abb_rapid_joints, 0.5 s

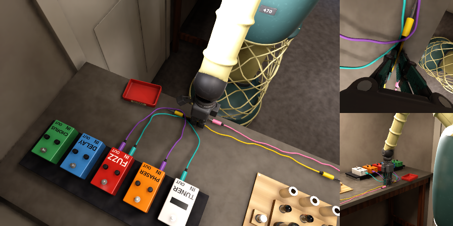R joints 141 -14 5 114 17 -27 89, 658 -94 880, 0 0 -100, -100 3 0, 12. Torso joints 606. Camera 1002 -72 1575, -42 -17 -89, -39 92 1
MoveAbsJ [141.5,-13.9,5.1,114.4,17.2,-26.8,89.1], vmax, fine, tool0;
g_MoveTo 12.1;
Set_torso [606.0];

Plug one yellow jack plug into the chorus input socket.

MoveAbsJ [141.5,-12.8,4.4,115.0,16.8,-26.4,88.2], vmax, fine, tool0;
g_MoveTo 24.1;
